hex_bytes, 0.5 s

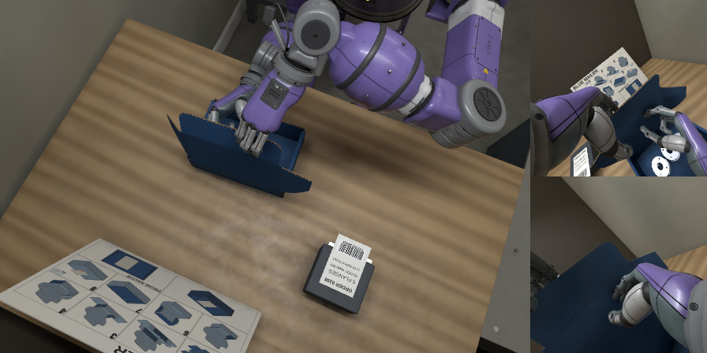R -77 809 313, 9 12 -99, -98 -14 -10, 23, tips 15 27 125, 23 63 125, 6 66 125, -10 40 66. L -16 712 314, -7 100 0, 60 4 80, 61, tips 15 -9 124, 21 -86 125, 4 -84 125, -13 -85 121. Base. Camera 1792, -1 96 29, 100 1 0

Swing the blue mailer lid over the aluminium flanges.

800800800800800800BC280080080080982D80F8007F07FF80080080080185783D80080080063980080080080180C7FF800800800800800800800800800
